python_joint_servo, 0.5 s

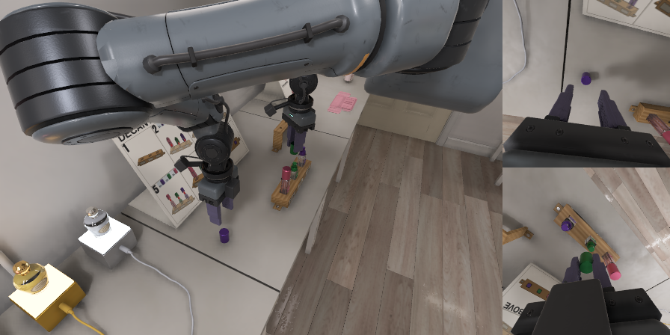R joints 85 13 -117 126 -69 -20 -34, 250 -58 950, 0 0 -100, -82 58 0, 25. L joints 86 50 -125 122 -58 -21 -23, 323 246 913, 0 0 -100, 1 -100 0, 46. Torso joints 615. Camera 46 624 1440, 35 -68 -64, -89 -46 0
right.servo_j([1.491, 0.221, -2.043, 2.203, -1.211, -0.344, -0.590])
right.gripper.move(0.025)
left.servo_j([1.508, 0.870, -2.175, 2.131, -1.014, -0.363, -0.396])
left.gripper.move(0.046)
torso.move(0.615)

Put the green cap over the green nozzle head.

right.servo_j([1.426, 0.181, -2.085, 2.142, -1.180, -0.404, -0.634])
right.gripper.move(0.018)
left.servo_j([1.508, 0.870, -2.175, 2.131, -1.013, -0.363, -0.397])
